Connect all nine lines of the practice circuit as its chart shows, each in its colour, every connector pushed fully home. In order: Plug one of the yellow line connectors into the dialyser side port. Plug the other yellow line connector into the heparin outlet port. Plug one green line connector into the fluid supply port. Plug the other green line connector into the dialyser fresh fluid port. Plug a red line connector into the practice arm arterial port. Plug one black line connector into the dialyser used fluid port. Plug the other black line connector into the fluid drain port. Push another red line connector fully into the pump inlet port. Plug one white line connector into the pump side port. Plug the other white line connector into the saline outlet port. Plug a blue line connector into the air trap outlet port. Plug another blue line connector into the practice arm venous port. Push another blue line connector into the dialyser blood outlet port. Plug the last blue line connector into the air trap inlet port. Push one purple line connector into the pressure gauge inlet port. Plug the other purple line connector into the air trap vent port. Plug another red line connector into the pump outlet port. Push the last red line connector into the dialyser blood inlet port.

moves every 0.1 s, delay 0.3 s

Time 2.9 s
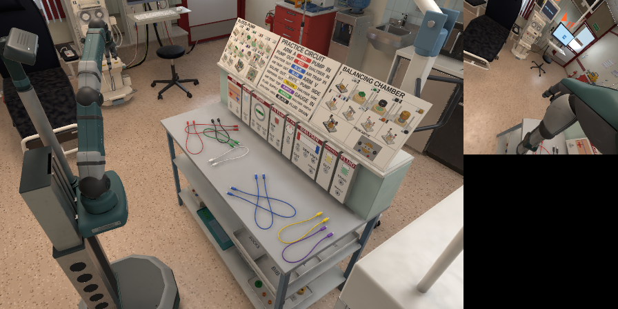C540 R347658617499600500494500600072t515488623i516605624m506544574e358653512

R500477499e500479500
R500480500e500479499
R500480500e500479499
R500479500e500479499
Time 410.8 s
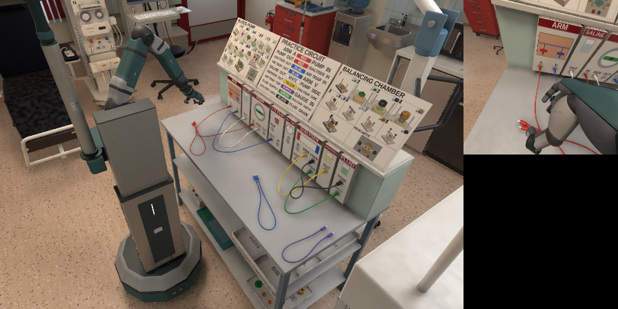C540 R436742656469589533593521530040t515509615i515584616m507544574e399618587

hold
hold
B494500500
B482500500
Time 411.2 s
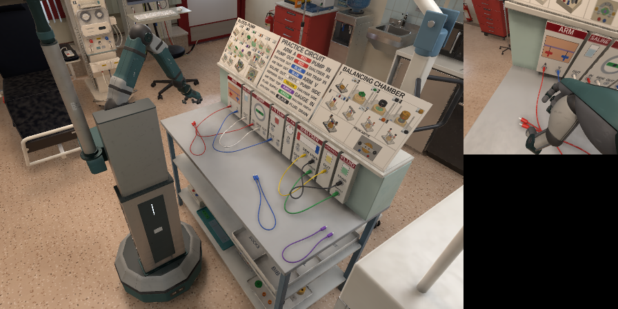C540 R435742656469590532593521531040t515509615i515584616m507544574e398618587

B469500500
B458500499
B449500499
R500500500500500500500 B442500499
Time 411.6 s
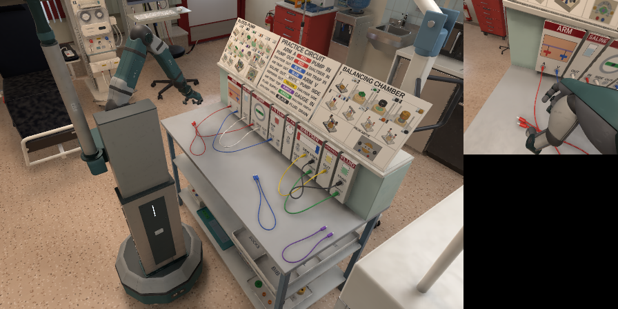C540 R439743651469590532593521531040t515509615i515584616m507544574e402618581

B437500499
B435500500
B436500500
B439500500
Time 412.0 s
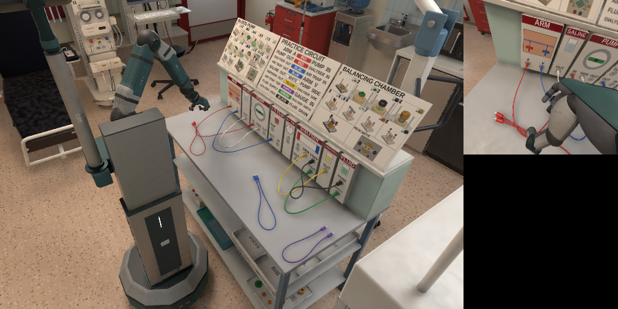C540 R454742627469590532593521531040t515509615i515584616m507544574e415618561

B445500500
B453500500
B464500500
B476500500
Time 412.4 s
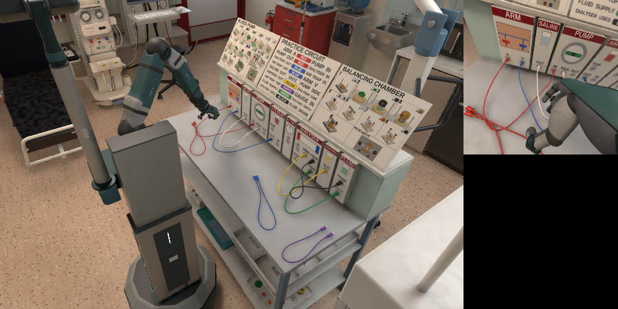C540 R468742606469589532593521531040t515509615i515584616m507544574e429618539

R499500502 B489500500
B498500496
B501500487
B500500474
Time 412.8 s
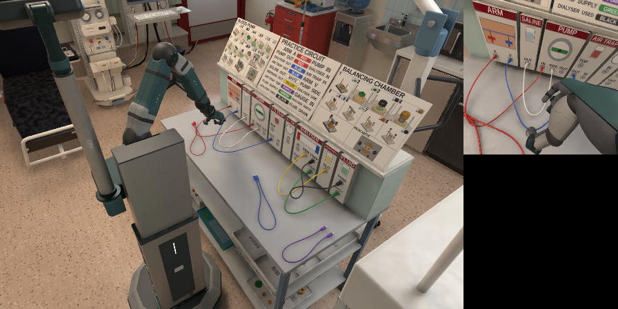C540 R473742599469589532593521531040t515509615i515584616m507544574e435618530

R502500498 B500500462
B500500452
B500500443
B500500435
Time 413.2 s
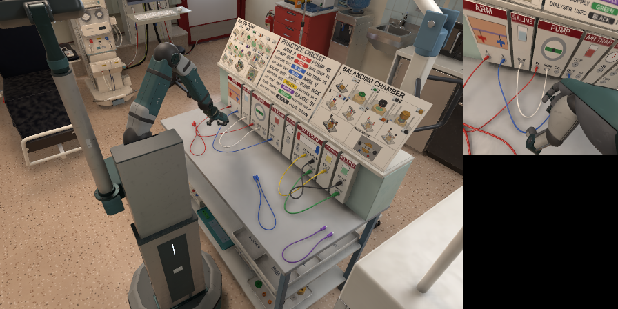C540 R483742593472590535595521523040t515509615i515584616m507544574e439618528

R501500499 B500500429
B500500424
B500500421
B500500420
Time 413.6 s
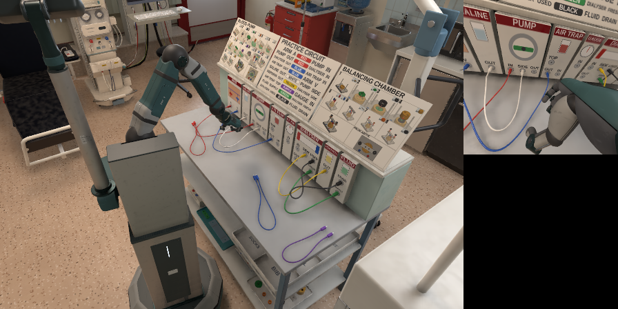C540 R502742580478590539598521506040t515509615i515584616m507544574e449618523

B500500422
B500500425
B500500429
B500500435
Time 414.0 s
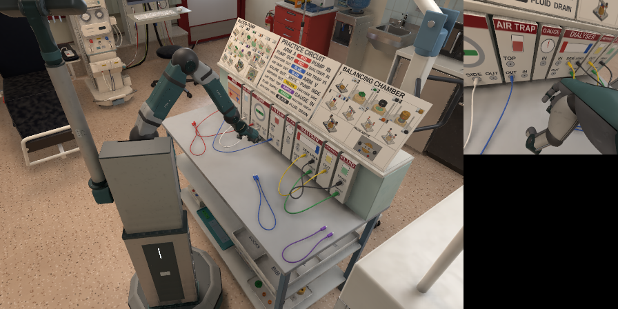C540 R524742557488590543596521483040t515509615i515584616m507544574e459618513

B500500443
B500500453
R500499500 B500500463
B500500475
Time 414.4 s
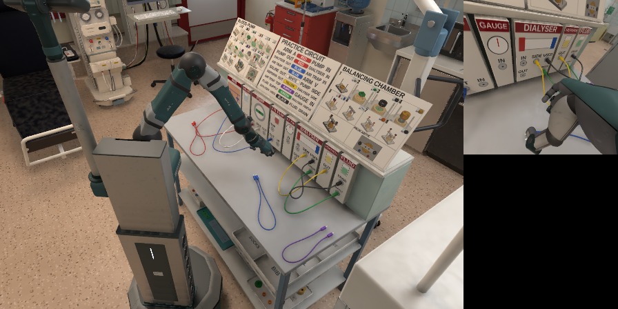C540 R538742534497590544591521465040t515509615i515584616m507544574e465618504

R500500501 B500500486
hold
hold
hold
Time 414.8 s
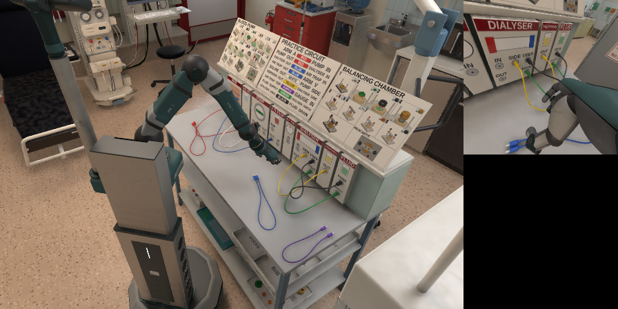C540 R543742523500589545588521458040t515509615i515584616m507544574e468618500

R500504503497494499500 B500500500
R500508506494489497500
R500510507493486497500
R500510508492485496500
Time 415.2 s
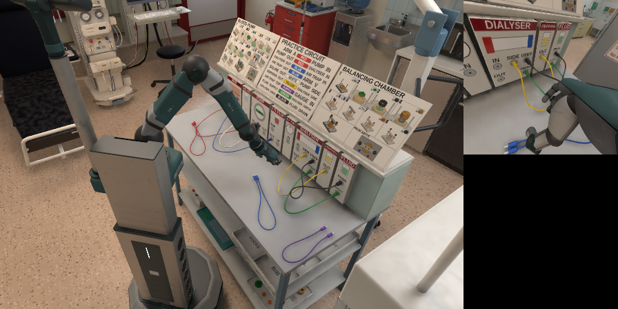C540 R543743524499591542591518462040t515509615i515584616m507544574e468618500

R499510509492485496500
R499512509492485496500
R499513509492485496500
R499515509492486496500
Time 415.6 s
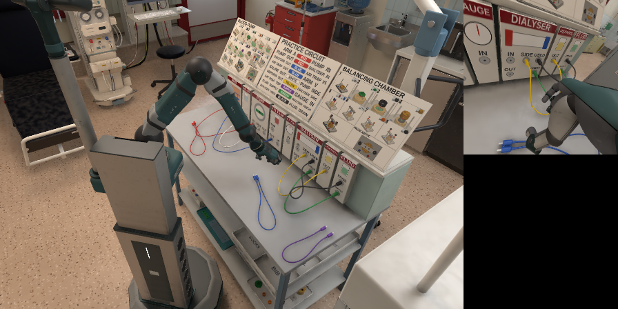C540 R542748527497595532597511478040t515509615i515584616m507544574e471621502

R498518509492486496500
R498522508492486496500
R499530507492486496500
R499537507493487497500
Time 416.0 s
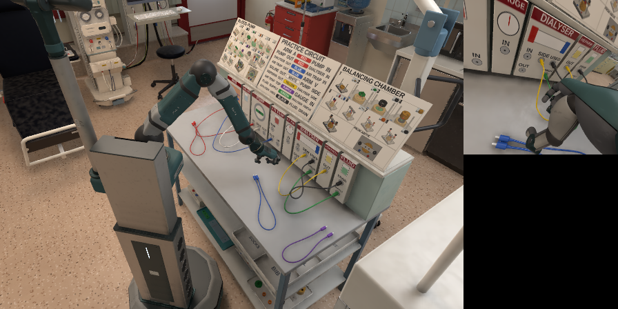C540 R542754530497598519600504499040t515509615i515584616m507544574e475625505

R499538505495492498500
R499535503498496498500
R500529501500499499500
R500521500
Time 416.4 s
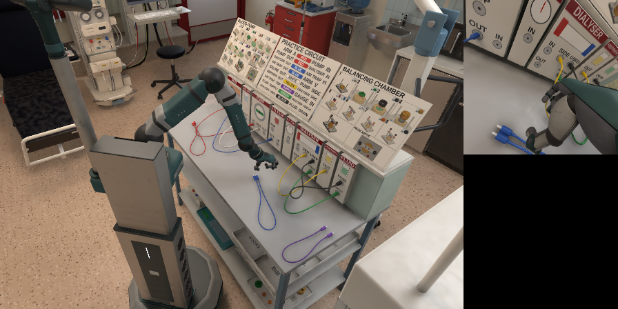C540 R542769532498600509599500517040t515509615i515584616m507544574e483635509

R500511500
hold
R500500500
hold
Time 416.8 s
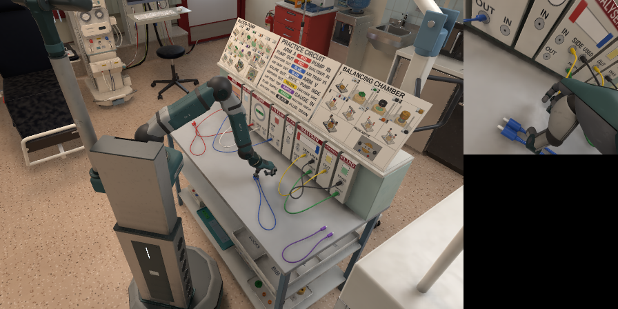C540 R542778532499600508598500517040t515509615i515584616m507544574e488643511

hold
hold
hold
R500500499
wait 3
R499502506500499500500
R498505512500497500500
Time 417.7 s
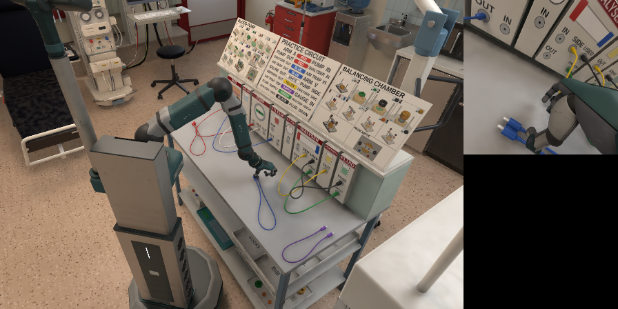C540 R542778532499600509599499517040t515509615i515584616m507544574e488643511

R496505515500497500500
R496505515500497500500
R498506509
R499507504
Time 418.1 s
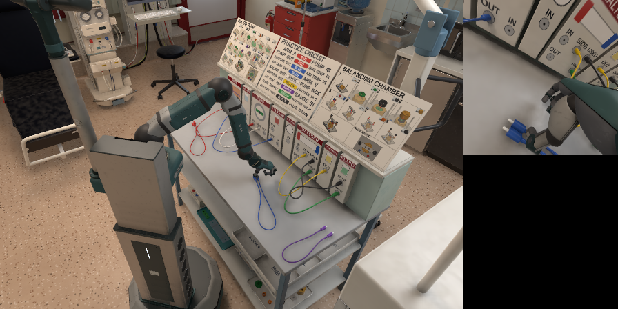C540 R541780536499600508598499520040t515509615i515584616m507544574e488644513

R499506501
R498504500
R497503499
R495503499
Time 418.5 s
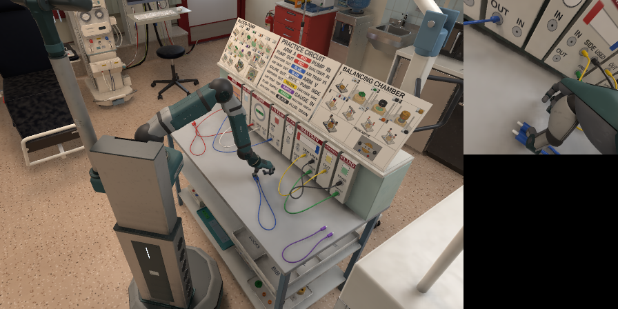C540 R540782538499600509598500522040t515509615i515584616m507544574e489647515

R494505499
R494506499
R493507498t500496501
R492508498
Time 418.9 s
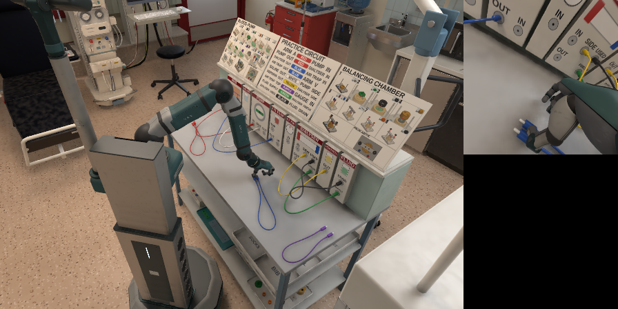C540 R539783538498600509598500522036t515513614i515584616m507544574e489647515

R490509498t500493502
R488509497t500490502
R486509497500499499500t500488503
R486508497t500488503
